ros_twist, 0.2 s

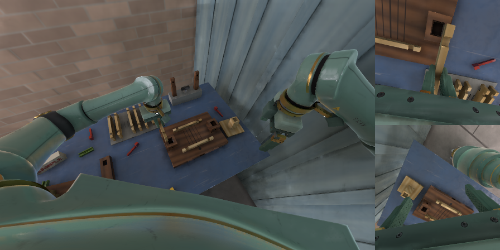R 361 -201 262, 0 0 -100, -98 17 0, 110. L 413 191 131, 0 1 -100, -57 82 1, 11. Base. Camera 118 12 614, 54 9 -84, 17 -99 0

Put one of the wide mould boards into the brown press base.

right_twist: {linear: {x: 0.000, y: 0.000, z: 0.000}, angular: {x: 0.00, y: 0.00, z: 0.00}}
right_gripper: {position: 0.110}
left_twist: {linear: {x: -0.039, y: -0.249, z: 0.014}, angular: {x: 0.00, y: 0.00, z: 0.00}}
left_gripper: {position: 0.000}
cmd_vel: {linear: {x: 0.000, y: 0.000}, angular: {z: 0.00}}
